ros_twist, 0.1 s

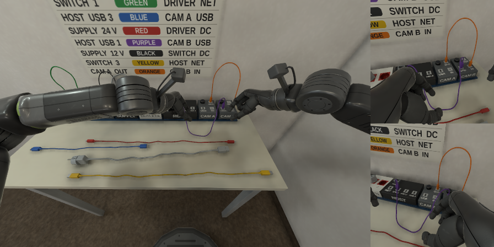R 509 -170 178, 5 56 -83, 100 -6 2, 15, tips 15 26 124, 15 68 125, 7 43 74, -10 40 66, -21 39 60. L 509 -12 171, 6 -59 -81, -100 -7 -2, 14, tips 15 -26 124, 15 -67 125, 7 -43 74, -10 -41 66, -22 -39 60. Base. Head 0 35. Camera 165 -1 464, 71 0 -70, 0 -100 0

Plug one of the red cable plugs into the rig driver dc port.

right_twist: {linear: {x: 0.000, y: 0.000, z: 0.000}, angular: {x: 0.00, y: 0.00, z: 0.00}}
right_gripper: {position: 0.015}
right_thumb: {thumb_x: 0.000, thumb_y: 0.000, thumb_z: 0.000}
right_index: {index_x: 0.000, index_y: 0.000, index_z: 0.000}
right_middle: {middle_x: 0.000, middle_y: 0.000, middle_z: 0.000}
right_ring: {ring_x: 0.000, ring_y: 0.000, ring_z: 0.000}
right_little: {little_x: 0.000, little_y: 0.000, little_z: 0.000}
left_twist: {linear: {x: 0.000, y: 0.000, z: 0.000}, angular: {x: 0.00, y: 0.00, z: 0.00}}
left_gripper: {position: 0.014}
left_thumb: {thumb_x: 0.000, thumb_y: 0.000, thumb_z: 0.000}
left_index: {index_x: 0.000, index_y: 0.000, index_z: 0.000}
left_middle: {middle_x: 0.000, middle_y: 0.000, middle_z: 0.000}
left_ring: {ring_x: 0.000, ring_y: 0.000, ring_z: 0.000}
left_little: {little_x: 0.000, little_y: 0.000, little_z: 0.000}
cmd_vel: {linear: {x: -0.024, y: 0.284}, angular: {z: -0.01}}
head: {pan: 0.00, tilt: 0.00}
